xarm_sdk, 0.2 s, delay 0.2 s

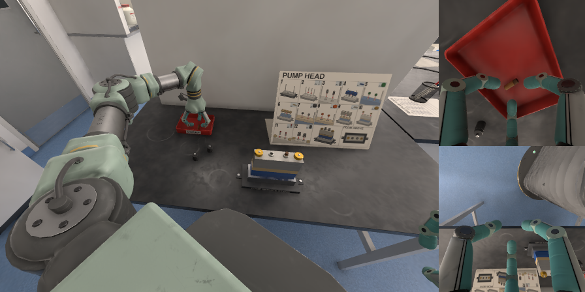R 326 -203 1032, 0 0 -100, 0 100 0, 41, tips 0 -29 146, 24 14 146, -24 14 146. L 522 503 845, 0 0 -100, 86 50 0, 43, tips 0 30 133, 25 -15 133, -26 -15 133. Base. Head 37 46. Camera 90 49 1331, 56 42 -72, 60 -80 0
right.set_servo_cartesian([326.4, -203.0, 1032.4, -179.9, -0.1, -180.0])
right.set_gripper_position(242)
right.move_thumb(0.0, -28.7, 146.2)
right.move_index(24.3, 14.0, 146.4)
right.move_middle(-24.3, 14.0, 146.4)
left.set_servo_cartesian([522.1, 503.0, 844.9, -180.0, 0.2, 120.3])
left.set_gripper_position(258)
left.move_thumb(0.0, 29.8, 133.3)
left.move_index(25.3, -14.8, 132.9)
left.move_middle(-25.8, -14.6, 132.6)
base.move(0.0, 0.0, 0.0)
head.move(36.8, 45.8)

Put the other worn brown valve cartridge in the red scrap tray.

right.set_servo_cartesian([326.4, -202.8, 1032.4, -180.0, -0.1, -180.0])
right.set_gripper_position(244)
right.move_thumb(0.0, -28.9, 146.2)
right.move_index(24.5, 14.2, 146.5)
right.move_middle(-24.5, 14.2, 146.5)
left.set_servo_cartesian([523.0, 502.7, 849.1, -180.0, 0.1, 120.4])
left.set_gripper_position(265)
left.move_thumb(0.0, 30.6, 132.8)
left.move_index(26.1, -15.1, 132.9)
left.move_middle(-26.6, -14.9, 132.5)
base.move(0.1, 0.1, 0.0)
head.move(36.7, 45.8)
